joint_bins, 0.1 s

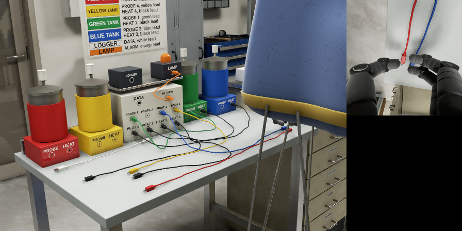R joints 72 88 -110 115 -61 -25 115, 408 -664 35, -2 -17 -98, 100 -1 -2, 18, tips 0 -21 159, 15 20 160, -15 19 160. Torso joints 857. Base. Camera -270 896 575, 62 -73 -28, -77 -64 -3

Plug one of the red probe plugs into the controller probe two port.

127 127 127 127 130 127 128 30 128 128 128 128 128 128 128 128 128 128 128 128 128
